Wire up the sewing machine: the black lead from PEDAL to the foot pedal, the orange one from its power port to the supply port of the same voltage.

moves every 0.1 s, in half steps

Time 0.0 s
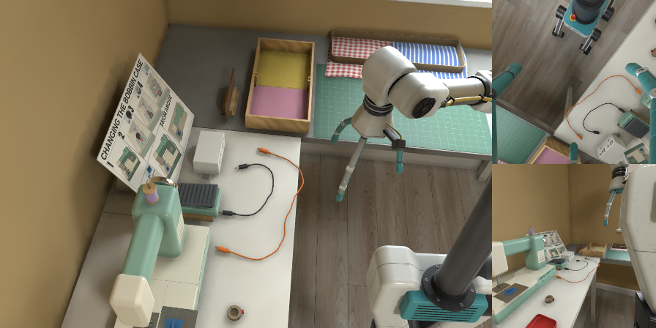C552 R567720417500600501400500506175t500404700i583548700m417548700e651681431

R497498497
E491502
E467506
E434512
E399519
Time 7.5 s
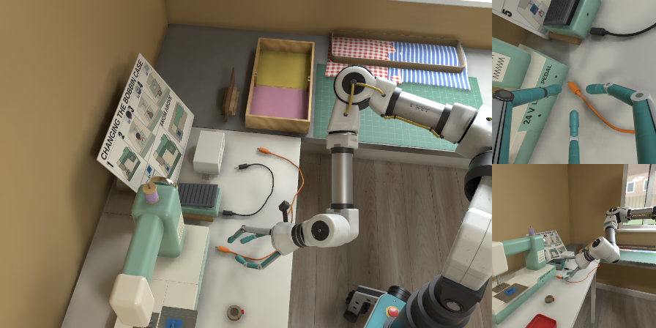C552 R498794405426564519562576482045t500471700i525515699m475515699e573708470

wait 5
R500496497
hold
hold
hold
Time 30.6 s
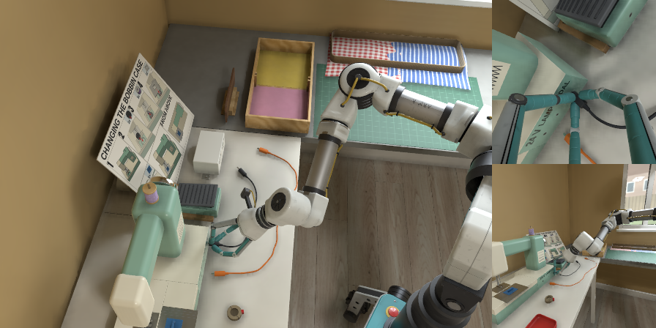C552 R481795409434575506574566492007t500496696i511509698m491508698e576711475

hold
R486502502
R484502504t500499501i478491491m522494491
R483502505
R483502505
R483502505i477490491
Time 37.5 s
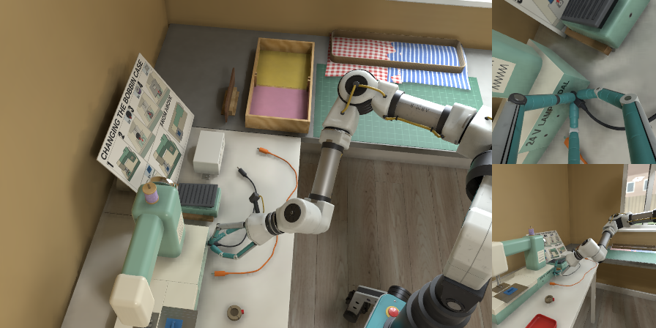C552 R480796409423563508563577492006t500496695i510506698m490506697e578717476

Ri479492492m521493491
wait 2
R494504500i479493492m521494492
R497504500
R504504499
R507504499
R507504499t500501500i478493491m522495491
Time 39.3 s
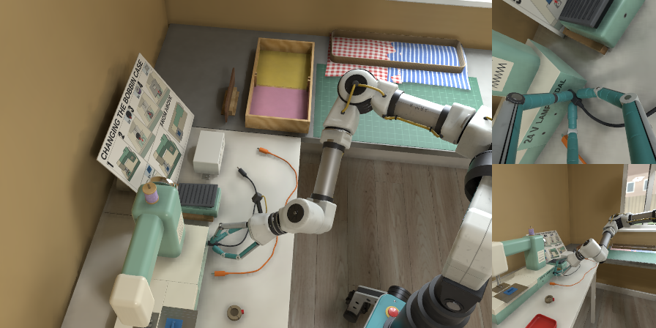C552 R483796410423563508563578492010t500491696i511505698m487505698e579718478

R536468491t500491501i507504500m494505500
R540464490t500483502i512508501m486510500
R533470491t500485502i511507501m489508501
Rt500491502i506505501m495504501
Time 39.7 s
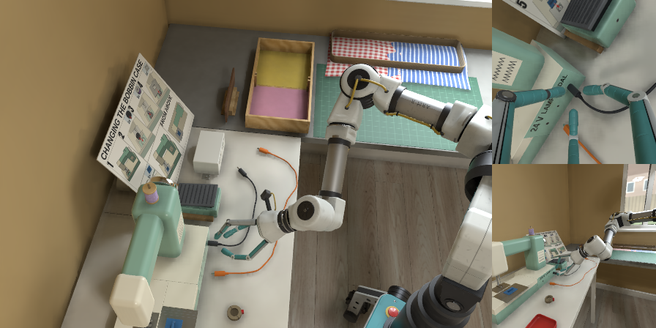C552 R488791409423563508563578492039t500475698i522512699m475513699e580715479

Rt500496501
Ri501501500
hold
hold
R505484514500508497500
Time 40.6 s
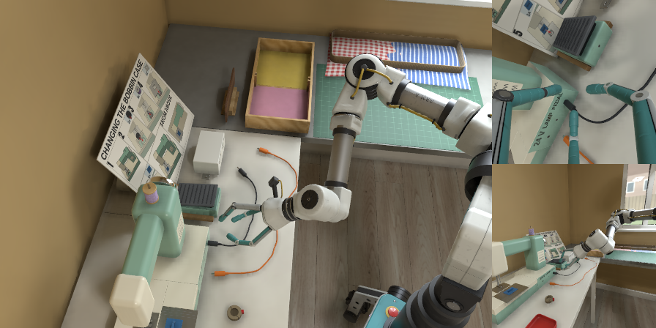C552 R492785418426565517563576484044t500471699i525514699m475514699e583710483

R539486611499538496500
R539494611500540497500
R538500610501540499500
R537508606501540499500
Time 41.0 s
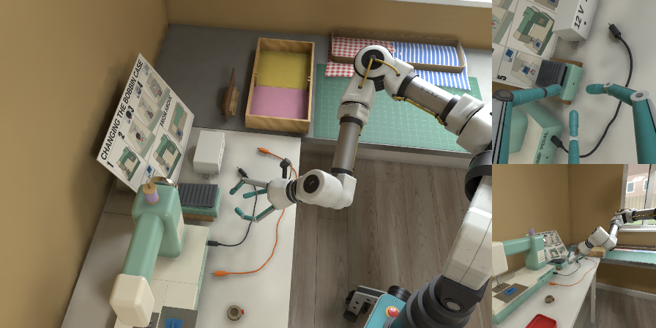C552 R500784440433566534558575468044t500471699i525514699m475514699e589709490

R537516606501540499500
R534524606503540500500e529512528
R531530603504538502500
R524536590503534503500
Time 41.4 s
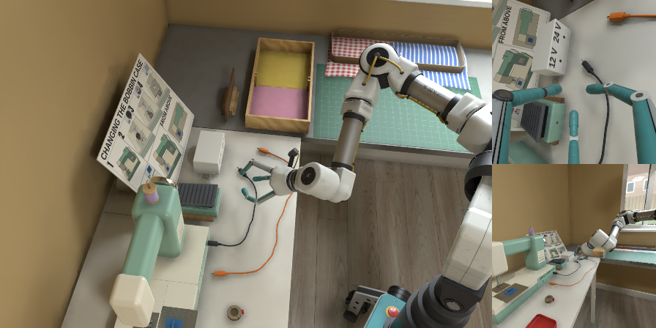C552 R506789458442566548550575457044t500471699i525514699m475514699e594711495

R518536571503528503500
R511530547501520501500
R505520526501514501500
hold
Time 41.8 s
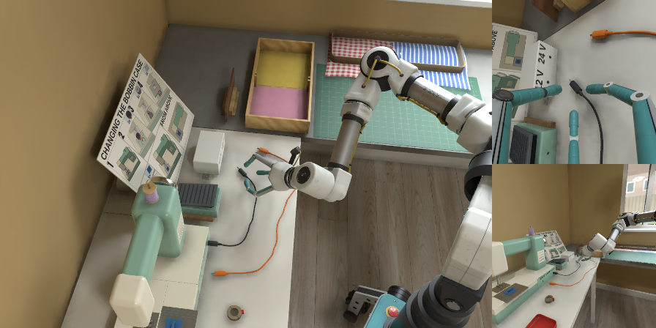C552 R508794467447565555543576452044t500471699i525514699m475514699e596715496

R500502503
hold
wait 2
R493508504501500499500t500503500i498499500m502499500
R484518512503502500500t500508500i494496500m506497500
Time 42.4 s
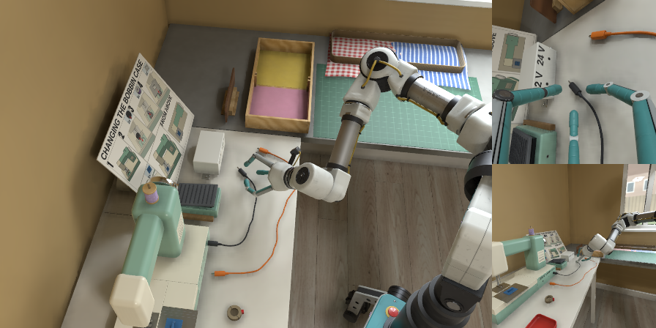C552 R508794468448565556543576452043t500472699i524514699m476514699e596715496

R474526522t500512500i490494500m510494500
R470528526t500501500i499499500m501499500
R472526526t500505498i493496498m507496498
R480524519t500503500i498499500m502499500
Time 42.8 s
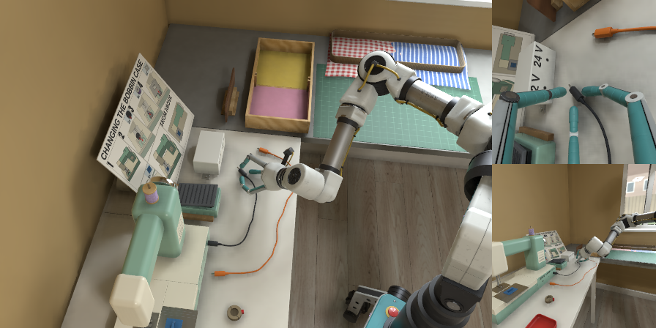C552 R504799472448564557542577452027t500480699i517510699m483510699e595718495

R487520510i497499501m503499501
R494516503t500499501i500500501m500500501
R499510499t500505498i493497498m507497498
Rt500510497i488495496m512495496
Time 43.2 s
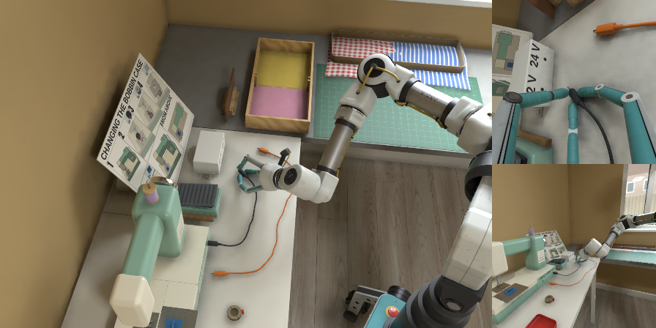C552 R502801474448564557542577452018t500484699i514505699m486506698e595720494

Rt500510497i487495496m512495496
Ri489497497m511497497
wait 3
R501496499t500504498i490499497m509499497
R503488497t500503499i491499498m508499498
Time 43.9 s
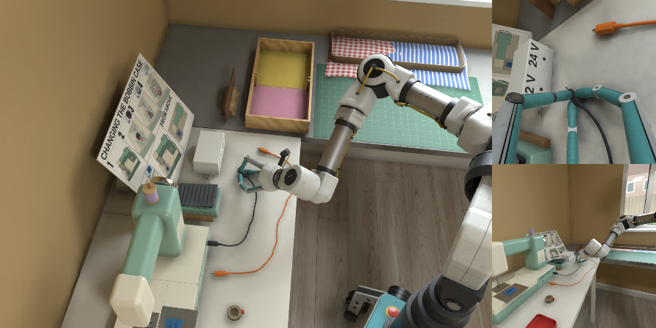C552 R502802474448564557542577452009t500490697i511503698m489503697e595720494

R503474492499494499500t500502500i492500498m507500498
R502462482499488499500t500501500i492499498
R504460469499478499500
R504468455499468499500t500499500e521468519
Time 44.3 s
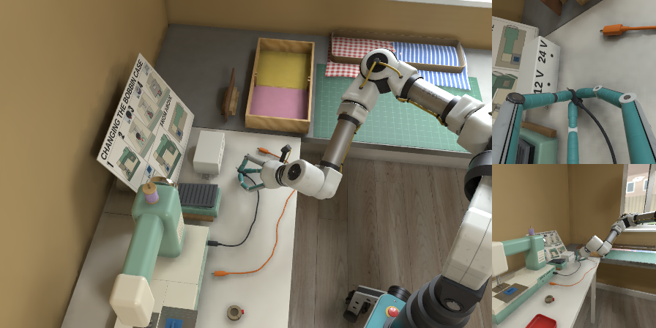C552 R502797470444565552547576455009t500490697i511504698m489504698e597717496

R503476445499460499500
R502484441499458499500i493499498
R502492435500458500500t500501500i494499498m506499498
R502500435499458501500
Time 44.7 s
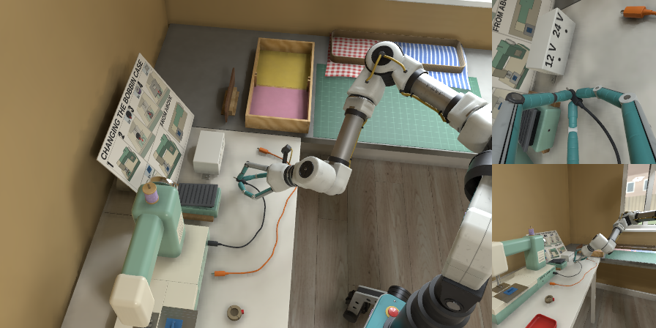C552 R502795460434565537556576467010t500490697i511504698m489504698e600713499

R502502435500458503500
R499502438500458503500
R493506440501458504500
R486510444501458507500
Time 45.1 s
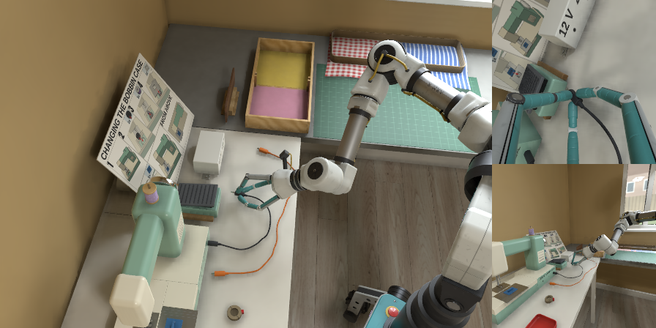C552 R501795450427564523561577480009t500490697i511504698m489504698e602713500

R482512454501464507500
R480510467503470506500
R482506481501478504500
R486504491500484503500
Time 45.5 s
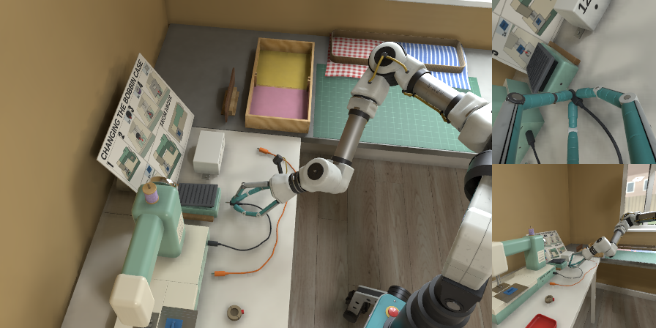C552 R497797443421561509561579493009t500490697i511504698m489504698e603715501

hold
hold
hold
hold
R494496497501504504500
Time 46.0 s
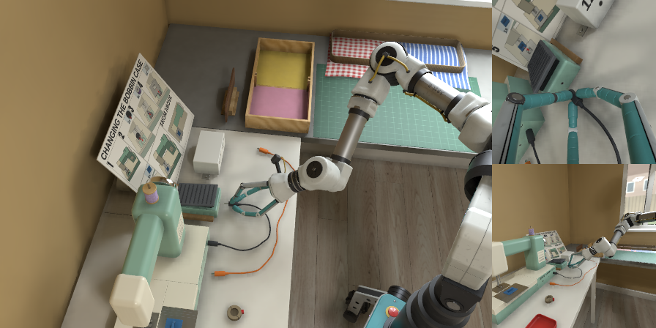C552 R496798443421561506561579494009t500490697i511504698m489504698e604715502

R487496495503506506500
R486496494501506504500
R486496494
R489496497
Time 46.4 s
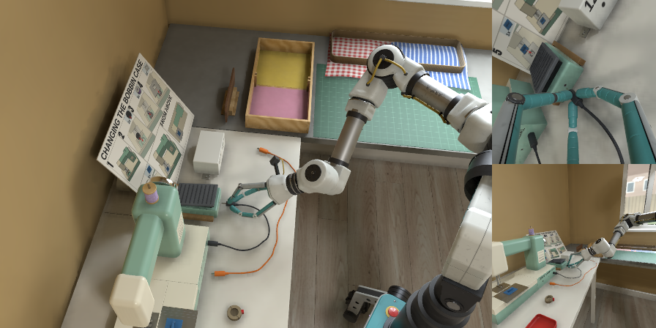C552 R494797443420559509559581493009t500490697i511504698m489504698e603717500

R490496498
R490496498
R492496500
R492498500
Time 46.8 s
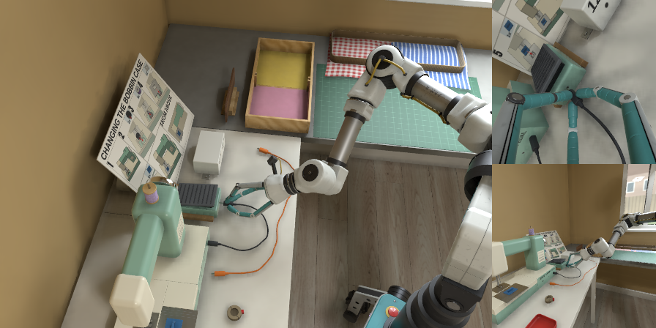C552 R492797443420559509559581492009t500490697i511504698m489504698e602716500

R493498498
hold
hold
hold
